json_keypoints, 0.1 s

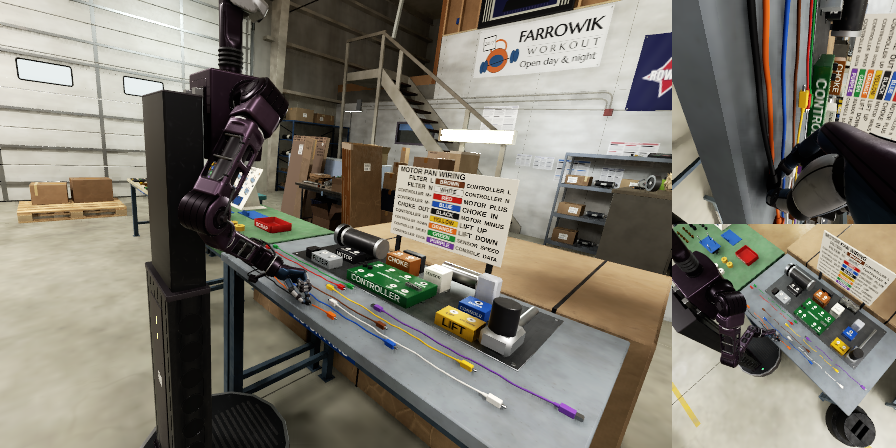R 179 -230 14, 5 -76 -64, 100 6 1, 0, tips 12 32 105, 16 52 107, 5 37 59, -8 33 53, -17 33 48. Base. Camera -332 -933 463, 64 73 -24, 77 -64 8
{"arm": {"points": [172.8, -138.9, 91.5, 169.1, -231.0, 14.1, 189.0, -229.8, 14.3], "thumb": [12.1, 32.1, 104.6], "index": [16.2, 51.6, 106.5], "middle": [5.4, 37.0, 58.6], "ring": [-8.2, 33.5, 53.0], "little": [-17.5, 32.7, 47.6]}, "base": [0.0, 0.0, 0.000]}

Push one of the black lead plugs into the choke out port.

{"arm": {"points": [174.1, -146.6, 117.4, 169.2, -237.0, 37.9, 189.2, -235.7, 37.8], "thumb": [14.7, 50.0, 97.8], "index": [16.7, 31.0, 98.3], "middle": [5.4, 37.0, 55.6], "ring": [-8.3, 33.6, 51.7], "little": [-16.8, 32.7, 46.3]}, "base": [0.0, 0.1, 0.000]}
